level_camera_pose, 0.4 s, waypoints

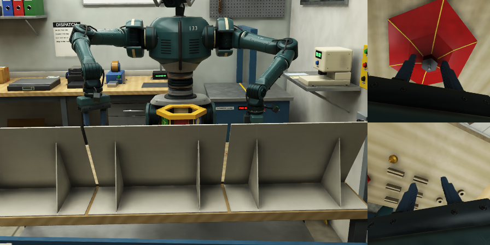R -331 426 1424, 0 100 0, -83 0 -56, 50. L 280 531 1554, 0 100 1, 1 1 -100, 52. Base. Camera 597, 0 28 96, 100 1 0
R417607606500600500417500444050 L570633638500600501501501400052 B500500500

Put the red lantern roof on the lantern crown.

R417606606 L570633638500600501501501400014
